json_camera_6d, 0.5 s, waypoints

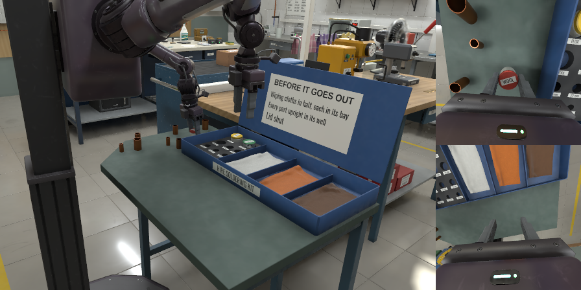R 73 -96 988, -4 93 38, 49 34 -80, 53. L -101 -59 1526, 11 88 47, 61 31 -73, 42. Base. Camera 562, 3 -93 -37
{"right": {"position": [0.073, -0.096, 0.988], "rotation": [0.870, -0.155, 0.469, 0.492, 0.344, -0.800], "gripper": 0.053}, "left": {"position": [-0.101, -0.059, 1.526], "rotation": [0.787, -0.364, 0.498, 0.607, 0.311, -0.731], "gripper": 0.042}, "base": [0.000, 0.000, 0.000]}

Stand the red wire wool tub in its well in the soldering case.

{"right": {"position": [0.073, -0.096, 0.989], "rotation": [0.870, -0.155, 0.468, 0.492, 0.343, -0.800], "gripper": 0.053}, "left": {"position": [-0.101, -0.065, 1.524], "rotation": [0.787, -0.362, 0.500, 0.607, 0.311, -0.731], "gripper": 0.039}, "base": [0.000, 0.000, 0.000]}
